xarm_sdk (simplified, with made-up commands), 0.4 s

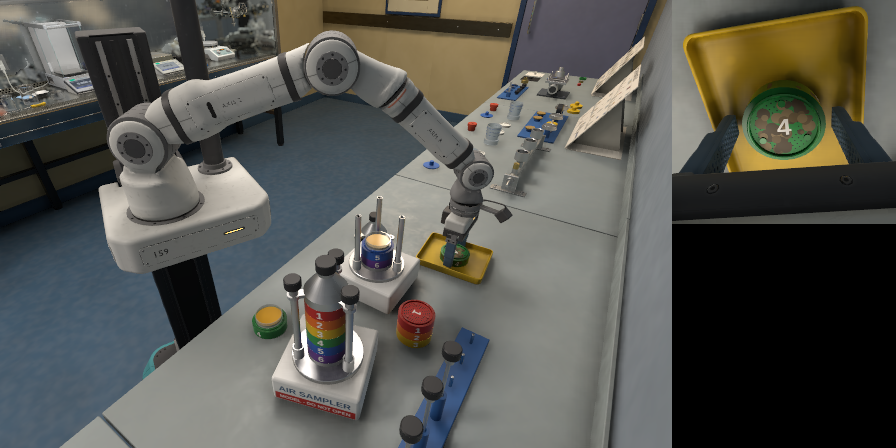R 399 586 24, 0 0 -100, 42 -91 0, 83. Base. Camera 895 -47 613, -72 42 -56, 51 86 0
arm.set_servo_cartesian([399.3, 586.4, 23.6, 180.0, 0.2, 24.8])
arm.set_gripper_position(644)
base.move(0.0, 0.0, 0.0)

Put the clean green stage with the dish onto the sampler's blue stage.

arm.set_servo_cartesian([398.9, 585.7, 55.1, 180.0, 0.2, 24.3])
base.move(0.2, 0.0, 0.0)
